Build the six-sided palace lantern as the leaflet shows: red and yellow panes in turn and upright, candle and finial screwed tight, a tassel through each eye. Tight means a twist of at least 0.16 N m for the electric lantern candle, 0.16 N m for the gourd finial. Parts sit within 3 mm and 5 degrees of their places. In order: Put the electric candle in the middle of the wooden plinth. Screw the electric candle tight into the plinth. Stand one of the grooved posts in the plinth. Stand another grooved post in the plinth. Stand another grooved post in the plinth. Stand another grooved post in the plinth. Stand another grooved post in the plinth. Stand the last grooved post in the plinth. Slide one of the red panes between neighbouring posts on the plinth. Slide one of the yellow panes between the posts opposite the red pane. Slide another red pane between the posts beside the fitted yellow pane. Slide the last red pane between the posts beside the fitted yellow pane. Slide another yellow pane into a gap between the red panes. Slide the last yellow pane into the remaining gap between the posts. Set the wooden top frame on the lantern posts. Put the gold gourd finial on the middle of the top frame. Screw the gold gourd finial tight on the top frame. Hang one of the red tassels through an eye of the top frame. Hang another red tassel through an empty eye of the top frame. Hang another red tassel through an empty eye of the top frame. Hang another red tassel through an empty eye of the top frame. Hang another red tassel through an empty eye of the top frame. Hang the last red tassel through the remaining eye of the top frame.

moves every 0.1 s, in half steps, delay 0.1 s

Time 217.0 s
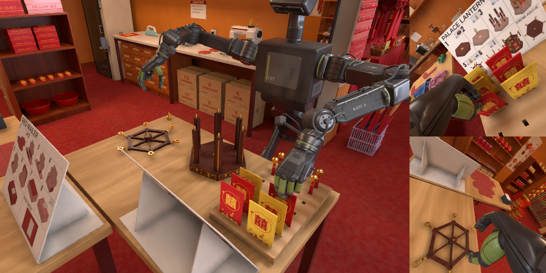C530 R444598523500600500404500472052t515513624i524581626m506580625r490540566l479539559e487554606 L558628384499600500570501572000t515459623i520445625m503445625r490460566l478461560e646562426

L502446502
L502420500
L502402500500498500500
L502386500e500456510
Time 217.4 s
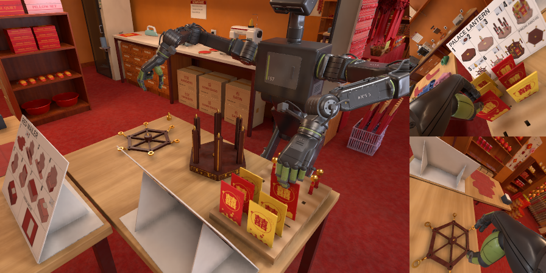C530 R444598523500600500404500472052t515513624i524581626m506580625r490540566l479539559e487554606 L558612384498600500569501572000t515458623i520445625m503445625r490460566l478461560e648557427

L500382502
L498394510
L496416522
L489438547498498500500
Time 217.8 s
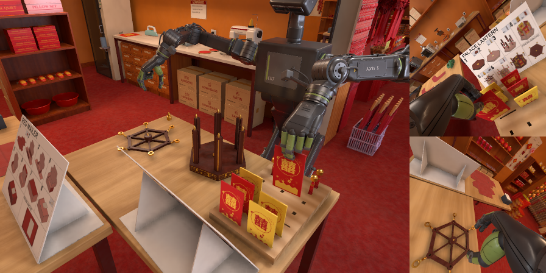C530 R444598523500600500404500472052t515513624i524581626m506580625r490540566l479539559e487554606 L558592386498600500569501572000t515458623i520445625m503445625r490460566l478461560e647551429

L482458572498496500500e494468511
L475470595498494500500e489464512
L470472610500492500500e481464513
L468472618500492500500e473462515
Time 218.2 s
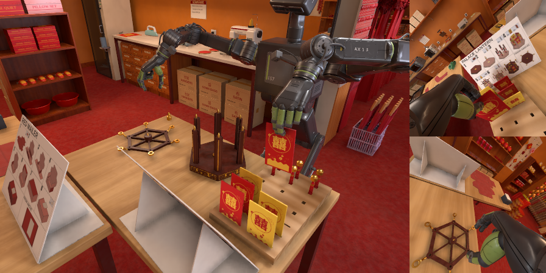C530 R444598523500600500404500472052t515513624i524581626m506580625r490540566l479539559e487554606 L553584402499600499567502574000t515458623i520445625m503445625r490460566l478461560e646544431

L468472620500494500500e464458517
L468472620500494502500e457456522
L468474618500494502500e450456525
L468480618500494500500e441456529
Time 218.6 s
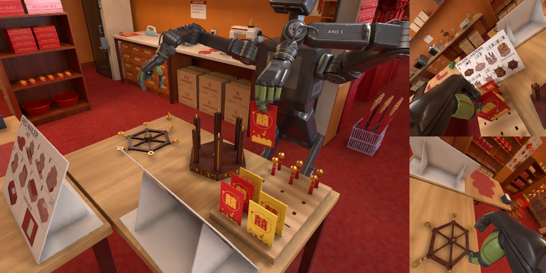C530 R444599523500600500404500472052t515513624i524581626m506580625r490540566l479539559e487554606 L545577431498600498562503578000t515458623i520445625m503445625r490460566l478461560e637533436

L468482618500492500500e436454536
L468490618500492500500e431456541
L468494620500494500500e425460548
L470496620500494502500e424464554
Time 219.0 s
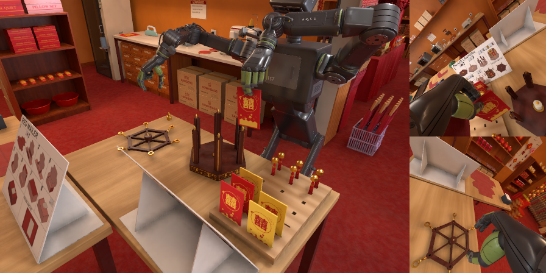C530 R444598523500600500404500472052t515513624i524581626m506580625r490540566l479539559e487554606 L537575457498600497558503581000t515458623i520445625m503445625r490460566l478461560e622523445

L470498618500494502500e423468560
L471498617500494500500e421470568
L470500610500494500500e425478571
L476504589500494502500e439488559
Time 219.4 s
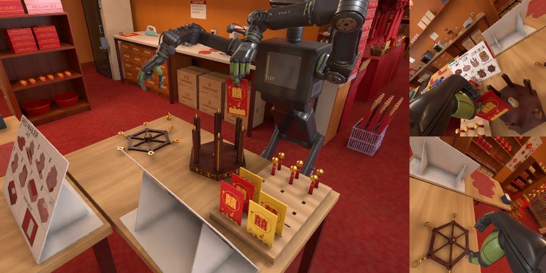C530 R444598523500600500404500472052t515513624i524581626m506580625r490540566l479539559e487554605 L530575482498600497554504584000t515458623i520445625m503445625r490460566l478461560e606516460

L486512562e457496544
L495522538
L499528516502500500500
L504520503
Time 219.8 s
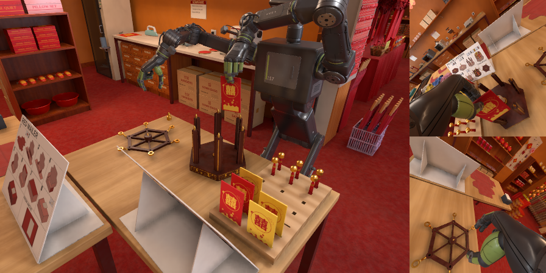C530 R444598523500600500404500472052t515513624i524581626m506580625r490540566l479539559e487554605 L528579492497600496553505585000t515458623i520445625m503445625r490460566l478461560e600516466

hold
hold
hold
hold
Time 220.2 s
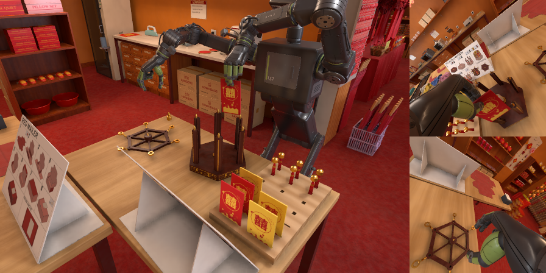C530 R444598523500600500404500472052t515513624i524581626m506580625r490540566l479539559e487554605 L528581492497600497553504585000t515458623i520445625m503445625r490460566l478461560e599517466

hold
L502498500497502504500
L504500503495504507500
L505502503494506509500
L505504503492508509500
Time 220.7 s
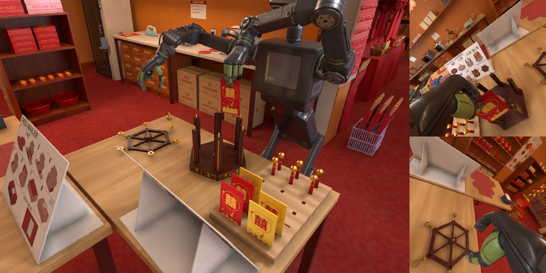C530 R444598523500600500404500472052t515513624i524581626m506580625r490540566l479539559e487554605 L527581492494600494554508584000t515458623i520445625m503445625r490460566l478461560e600516466

L505502503495508507500
hold
L504500501
L502504498
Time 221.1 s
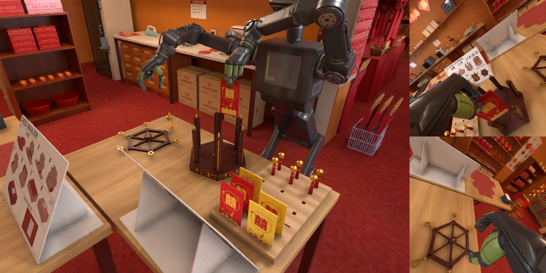C530 R444598523500600500404500472052t515513624i524581626m506580625r490540566l479539559e487554605 L528582492490599492557513581000t515458623i520445625m503445625r490460566l478461560e600516466

L502508498
L504508501
L504508501
L504508501500500502500
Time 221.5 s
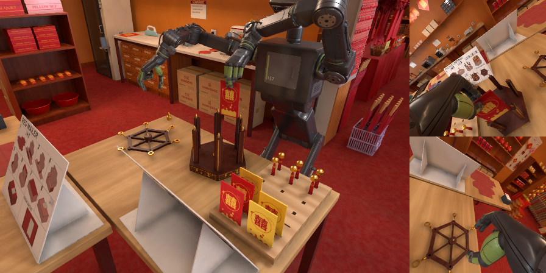C530 R444598523500600500404500472052t515513624i524581626m506580625r490540566l479539559e487554605 L528584492490599492557512581000t515458623i520445625m503445625r490460566l478461560e599517466

L504506501
hold
hold
hold
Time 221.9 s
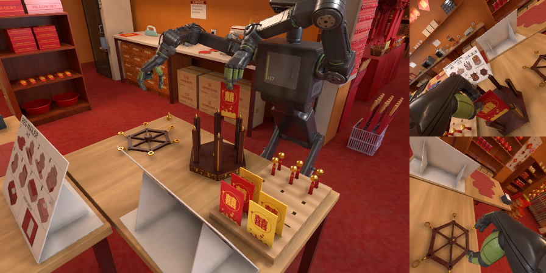C530 R444598523500600500404500472052t515513624i524581626m506580625r490540566l479539559e487554605 L528585492489599491557513581000t515458623i520445625m503445625r490460566l478461560e599517465

L502524500
L502550500e476512506
L504568499
L504572499e461538492
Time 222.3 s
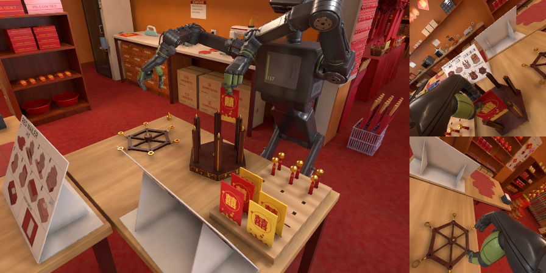C530 R444598523500600500404500472052t515513624i524581626m506580625r490540566l479539559e487554605 L527594492490599491557513581000t515458623i520445625m503445625r490460566l478461560e595519466

L504574501e454562477
L502574500500500502500e451578468
L502574500e453586468
L502570500e461588472
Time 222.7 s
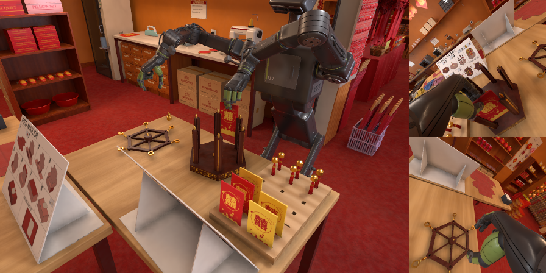C530 R444598523500600500404500472052t515513624i524581626m506580625r490540566l479539559e487554605 L527611492489599491557514581000t515458623i520445625m503445625r490460566l478461560e586534460

L504560501e470582478
L504542501e478566486
L504522501
L502506500
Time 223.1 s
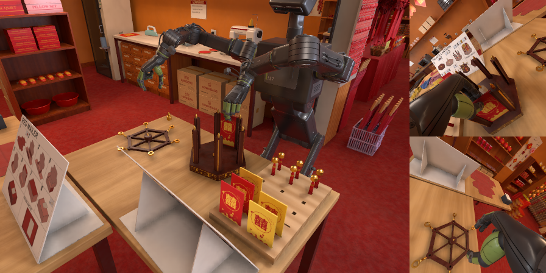C530 R444598523500600500404500472052t515513624i524581626m506580625r490540566l479539559e487554605 L527621492490599491557514581000t515458623i520445625m503445625r490460566l478461560e582546456

hold
hold
L502500500t499499500i501502499m501500500e498510498
Lt499500500i500501500m500501500e497520493
Lt500502500i499498500m499498500
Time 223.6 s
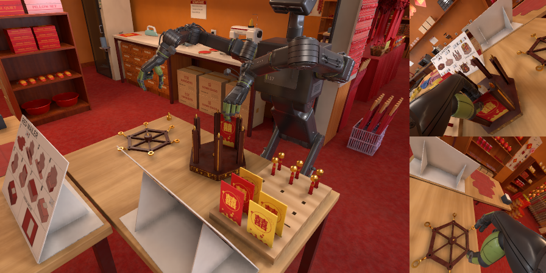C530 R444598523500600500404500472052t515513624i524581626m506580625r490540566l479539559e487554605 L527621492489599490557514581000t515459623i520444625m503445625r490460566l478461560e581548456

L502492498t500503500i499496500m499496500e499516494
L502470500t500511500i500489500m500489500
L504446499t500512500i502490500m502491500
L506432491i503494500
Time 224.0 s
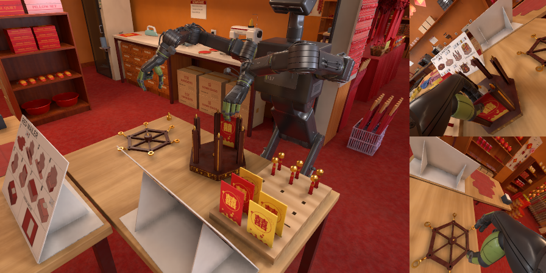C530 R444599523500600500404500472052t515513624i524581626m506580625r490540566l479539559e487554605 L527617492490599491557514581014t515466624i519437626m503437626r490460566l478461560e583549454

L506438479i503499500m502498500
L509456455500502498500m502499500
L510476431502504498500t500500501i502500500
L513488405503504496500i501500500e572500443
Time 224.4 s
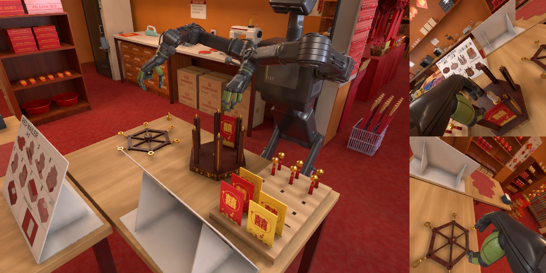C530 R444598524500600500404500472052t515513624i524581626m506580625r490540566l479539559e487554605 L528606485490599491558513581024t515473624i523433626m506433626r490460566l478461560e592545447

L516496389503504496500e585506439
L518498379503506496500e591514443
L520500380503506496500e589520450
L519504382503506496500e583524459
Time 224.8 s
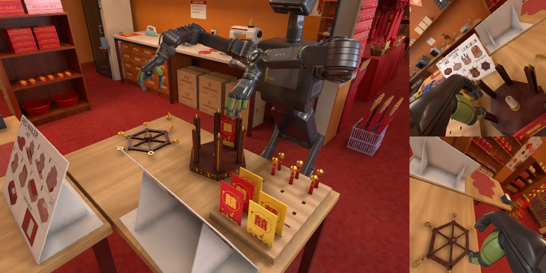C530 R444598523500600500404500472052t515513624i524581626m506580625r490540566l479539559e487554605 L530606464492600494561510579024t515473625i524433626m506433626r490460566l478461560e606546437

L517508381503506496500e576524468
L518516379503506496500
L517522381503506496500
L517528385503506496500
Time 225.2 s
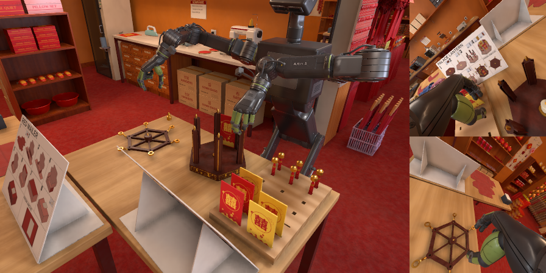C530 R444598523500600500404500472052t515513624i524581626m506580625r490540566l479539559e487554606 L534608438495600497565506576024t515472625i524433626m506433626r490460566l478461560e623552429

L516528387503506496500
L517530395503506496500
L514534409502504498500e513522494
L511544435
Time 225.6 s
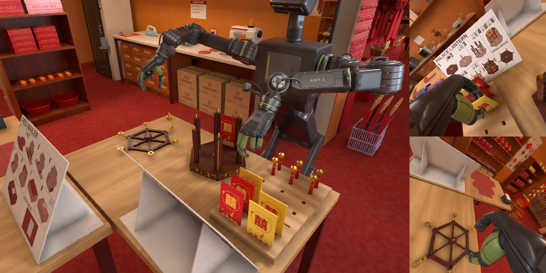C530 R444598523500600500404500472052t515513624i524581626m506580625r490540566l479539559e487554606 L537614414498600500568502573024t515472625i524433626m506433626r490460566l478461560e631559426

L508554461500502500500
L505550483
L503540496
L502522502
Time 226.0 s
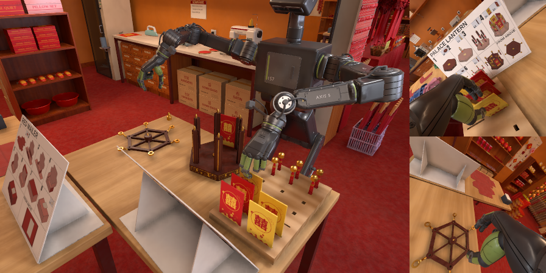C530 R444598523500600500404500472052t515513624i524581626m506580625r490540566l479539559e487554606 L538625404499600500569500572024t515472625i524433626m506433626r490460566l478461560e632564425

hold
hold
hold
Lt501491500i497507500m498507500
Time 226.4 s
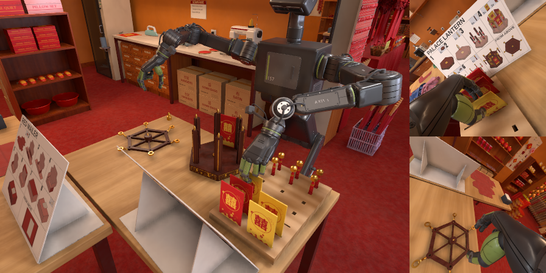C530 R444598523500600500404500472052t515513624i524581626m506580625r490540566l479539559e487554606 L538628404499600500569501572024t515472625i524433626m506433626r490460566l478461560e632566425

Lt502484498i498507500m498508501
Li499507500m498508500
Li499509498m499507499
Li499508499m500505499
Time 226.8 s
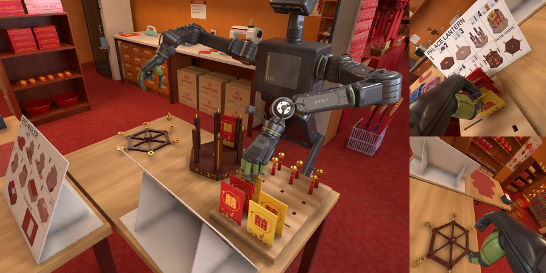C530 R444598523500600500404500472052t515513624i524581626m506580625r490540566l479539559e487554606 L538628404499600500569501572002t517459623i521442626m504442626r490460566l478461560e631566425

Lt500497500i499509498m500507499
Lt500494499i500510497m501509498
Lt500491498i499513495m501510497
Lt500487496i499514494m501508496
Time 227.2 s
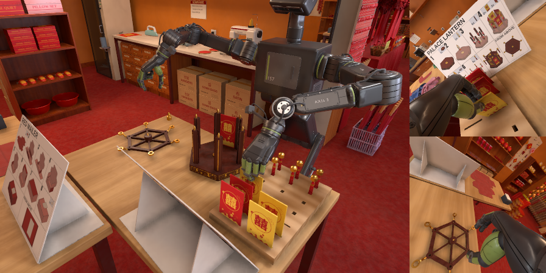C530 R444598523500600500404500472052t515513624i524581626m506580625r490540566l479539559e487554606 L538628404499600500569501572000t516462625i521447625m504447626r490460566l478461560e631566425

Lt500483494i499513494m500506496
Lt501479491i499511495m500502497
hold
hold
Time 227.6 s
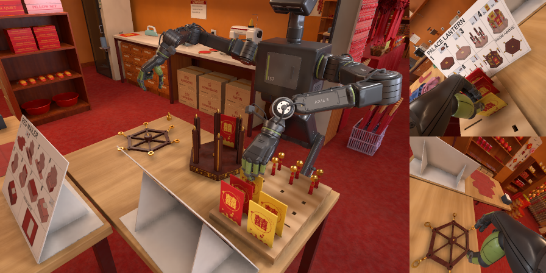C530 R444598523500600500404500472052t515513624i524581626m506580625r490540566l479539559e487554606 L538628404499600500569501572000t516460624i521447625m504446625r490460566l478461560e631566425

L502496500t499494498i501503499m500500499
L502488500t499492497i502504498m500501500
L502468500t500489496
L504446499t500486494i500506497m500504499
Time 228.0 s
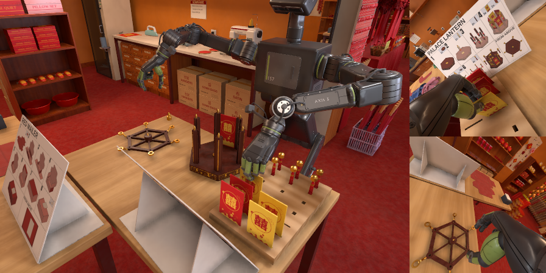C530 R444598523500600500404500472052t515513624i524581626m506580625r490540566l479539559e487554606 L538626404499600500569501572000t515460624i522445625m504444626r490460566l478461560e632565425

L502418498t501484493i499509496m500505499e505464505
L502398500t501483492i498512495m500507498e500452508
L502384500e498450510
L502380502e494452511
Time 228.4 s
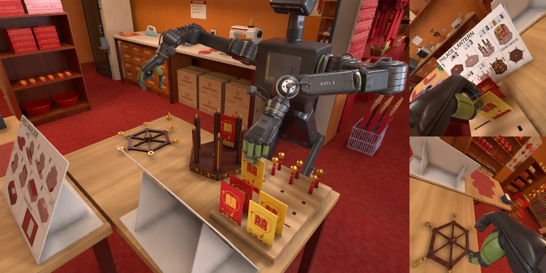C530 R444598523500600500404500472052t515513624i524581626m506580625r490540566l479539559e487554606 L538606404498600500569501572000t515459623i522446625m504445627r490460566l478461560e633556427

L494390509500498500500t499497499i498503499m501502498
L488412520500496498500t499495500i497506499m501502497
L471432541498494500500t500492499i497508498
L454442566498492502500t501488498i498510497m500503497
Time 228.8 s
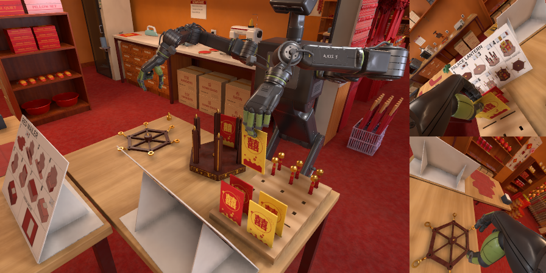C530 R444598523500600500404500472052t515513624i524581626m506580625r490540566l479539559e487554606 L536588407499600500568501573001t514461624i520446625m504445625r490460566l478461560e631549429

L442452586498490502500t502484495i500512495m500504497e433456531
L434454595498488502500t504481492i502510495m500505498e421456539
L431464599498486502500e413462546
L431474601498486502500e412468552
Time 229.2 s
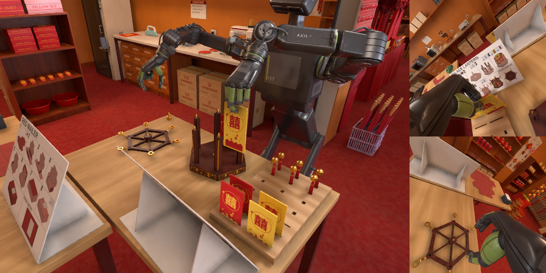C530 R444598523500600500404500472052t515513624i524581626m506580625r490540566l479539559e487554606 L523578426498600499562502578000t514459625i521446625m504444625r490460566l478461560e618540435

L431484599500488502500t500497498i500503499m500502501e411476558
L434492597500488502500t501495497i499505498m500504501
L448502577498490502500t501492495i498507497m500505500
L464510558498494502500t502488494i498510496m500506499
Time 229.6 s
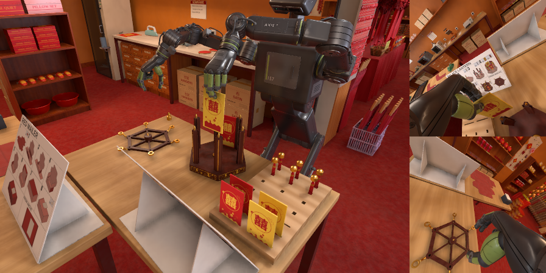C530 R444599523500600500404500472052t515513624i524581626m506580625r490540566l479539559e487554606 L507575448497600497554504584000t515461624i521446625m504445627r490460566l478461560e596535450

L481522533500496502500t502485493i499511496m500506497
L495528513t503481493i500512495m500505496
L502520502
hold
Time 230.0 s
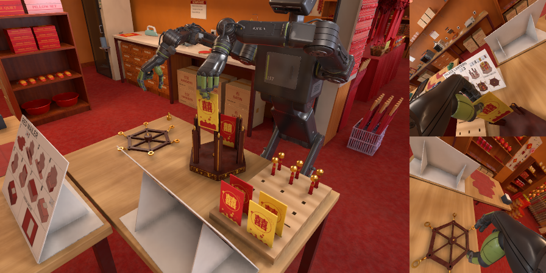C530 R444598523500600500404500472052t515513624i524581626m506580625r490540566l479539559e487554605 L503580453497600497552504585000t515460623i520447625m503446626r490460566l478461560e592536452

hold
Li500503499m501500500
Li500504498m502500499
Li500507497
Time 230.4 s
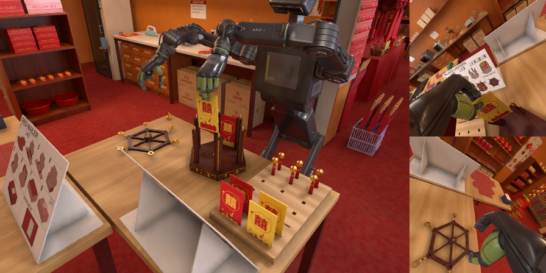C530 R444598523500600500404500472052t515513624i524581626m506580625r490540566l479539559e487554606 L503581453497600497552504585000t515457623i521444626m504443626r490460566l478461560e592537452

L504498501498500502500i499512495m501505497
L504502503493498507500i499515494m500508497
L504504503488498508500m499511496
L504504503488498508500e500490508
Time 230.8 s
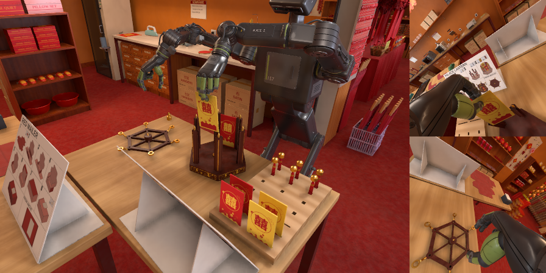C530 R444598523500600500404500472052t515513624i524581626m506580625r490540566l479539559e487554606 L503581453494599492551510585000t516458623i522445625m505443626r490460566l478461560e592536452

L504502503491498506500
hold
L504500501i497505498m500502499
L504504501i497508497m501502498
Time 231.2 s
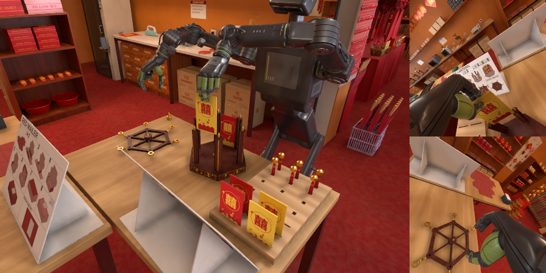C530 R444598523500600500404500472052t515513624i524581626m506580625r490540566l479539559e487554606 L503582453491599488550515585000t516459623i522445625m504445626r490460566l478461560e592535453

L504508501i497511496m501503497
L504508499m501505496
L504506499i500514495m500508496
L504506501i502515494m500509497
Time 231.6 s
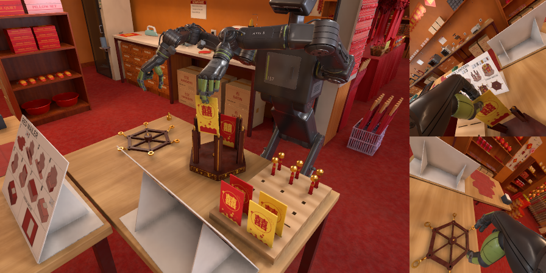C530 R444598523500600500404500472052t515513624i524581626m506580625r490540566l479539559e487554605 L503584453491599488550515585000t515457623i518444626m504444625r490460566l478461560e592536452

L504506501
hold
hold
hold
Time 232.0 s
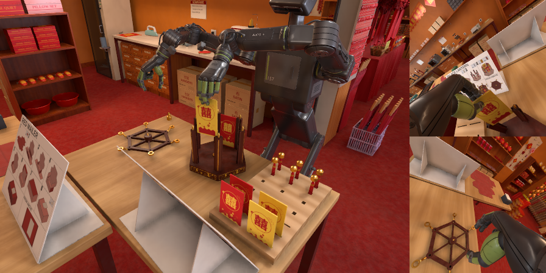C530 R444598523500600500404500472052t515513624i524581626m506580625r490540566l479539559e487554605 L503585453491599488550515585000t516458623i522445625m504445626r490460566l478461560e592536452

L502488500
L502480500
L504476501
L504480499
L504486499
